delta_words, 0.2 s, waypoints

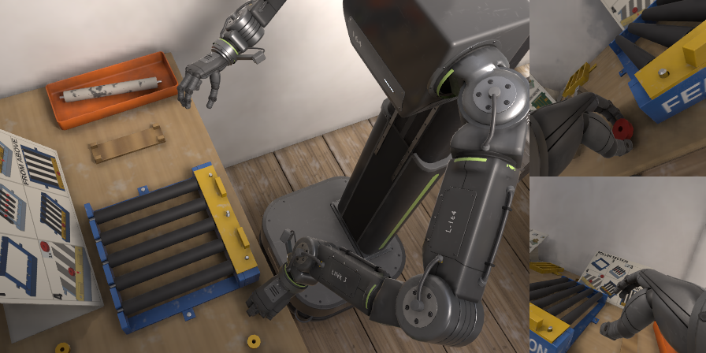R -87 924 687, -19 75 -64, -77 -51 -37, 50, tips 12 8 105, 20 70 106, 5 71 105, -9 33 56, -18 33 50. L 72 1090 284, 0 100 0, 83 0 56, 30, tips 13 -18 105, 20 -61 106, 5 -60 105, -8 -33 55, -18 -33 50. Base. Camera 1905, 6 88 48, 100 -7 0

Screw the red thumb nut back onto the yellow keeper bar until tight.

R right 0 tipaway 0 open 1t500500500i500500500r500500500l500501500 L right 0 close 20t504462482i498518494m499515493r500500497l500500499 B500500500
